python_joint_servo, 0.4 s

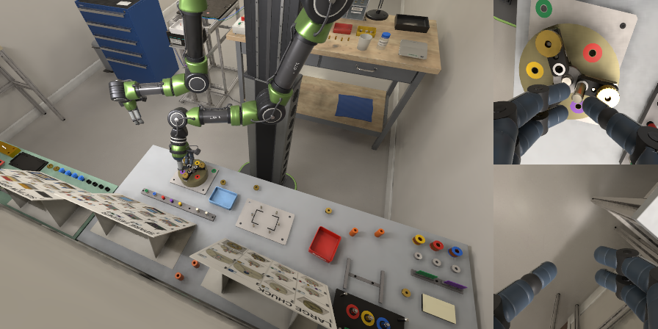R joints 51 1 92 -39 -85 -101, 276 -579 963, -1 0 -100, 64 77 0, 34, tips 0 -26 146, 12 25 147, -12 25 146. L joints -56 13 80 -34 -80 -106, 392 -157 973, -6 -4 -100, 96 26 -7, 11, tips 0 15 145, 12 -14 147, -12 -14 147. Torso joints 838. Base. Camera 762 405 1808, -48 -32 -81, -50 86 -4
right.servo_j([0.899, 0.014, 1.612, -0.686, -1.485, -1.767])
right.gripper.move(0.034)
right.move_thumb(0.000, -0.026, 0.146)
right.move_index(0.012, 0.025, 0.147)
right.move_middle(-0.012, 0.025, 0.146)
left.servo_j([-0.985, 0.222, 1.397, -0.595, -1.405, -1.847])
left.gripper.move(0.011)
left.move_thumb(0.000, 0.015, 0.145)
left.move_index(0.012, -0.014, 0.147)
left.move_middle(-0.012, -0.014, 0.147)
torso.move(0.838)
base.move(0.000, 0.000, 0.000)

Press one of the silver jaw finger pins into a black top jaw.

right.move_thumb(0.000, -0.027, 0.146)
right.move_index(0.012, 0.025, 0.146)
right.move_middle(-0.012, 0.024, 0.146)
left.servo_j([-1.000, 0.220, 1.400, -0.597, -1.414, -1.836])
left.gripper.move(0.000)
left.move_thumb(0.000, 0.007, 0.146)
left.move_index(0.012, -0.006, 0.147)
left.move_middle(-0.012, -0.005, 0.147)
